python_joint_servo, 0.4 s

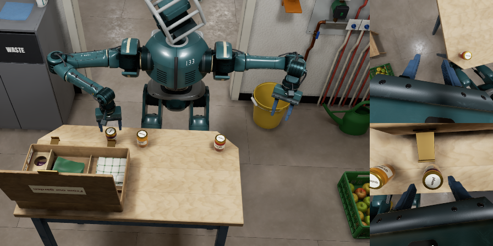R joints 108 80 -110 138 90 -86 47, 300 -292 98, 0 0 -100, 17 -99 0, 74. L joints 105 91 -69 107 104 -102 -5, 369 441 301, 34 -16 -93, -43 -90 0, 50. Torso joints 375. Base. Camera 1552 27 1586, -66 1 -75, -2 100 3
right.servo_j([1.886, 1.402, -1.921, 2.404, 1.574, -1.506, 0.824])
right.gripper.move(0.074)
left.servo_j([1.833, 1.591, -1.200, 1.875, 1.816, -1.784, -0.081])
left.gripper.move(0.050)
torso.move(0.375)
base.move(0.000, 0.000, 0.000)

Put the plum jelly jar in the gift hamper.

right.servo_j([1.831, 1.408, -1.951, 2.401, 1.512, -1.459, 0.819])
right.gripper.move(0.071)
